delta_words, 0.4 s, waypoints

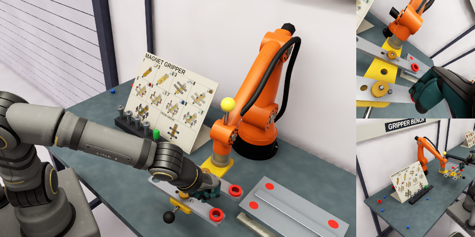R 74 594 453, 0 100 0, 93 0 36, 0, tips 18 37 67, 15 38 104, 5 37 63. Base. Camera 782, 1 60 80, 100 -1 0

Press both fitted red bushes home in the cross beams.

R right 24 up 11 near 15 ccw 4t500500500i500501500 B500500500
